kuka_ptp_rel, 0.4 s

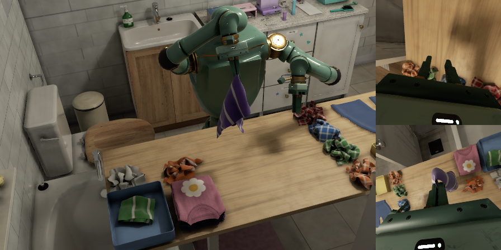R joints 136 25 -73 81 143 -139 114, 548 -135 475, 50 0 -86, -6 -100 -4, 3. L joints 70 45 -40 134 110 -129 15, 480 176 189, 47 -21 -86, -86 12 -50, 34. Torso joints 239. Base. Camera 1736 -584 1243, -77 16 -62, 26 96 -7

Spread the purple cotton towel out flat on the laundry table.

R: PTP_REL {A1 0.29, A2 -2.03, A3 -1.04, A4 -1.88, A5 0.86, A6 0.75, A7 -3.34}
R: GRIP(3.3)
L: PTP_REL {A1 0.57, A2 0.11, A3 -0.10, A4 0.10, A5 0.50, A6 -0.13, A7 0.35}
SET_torso({t1 -1.8})
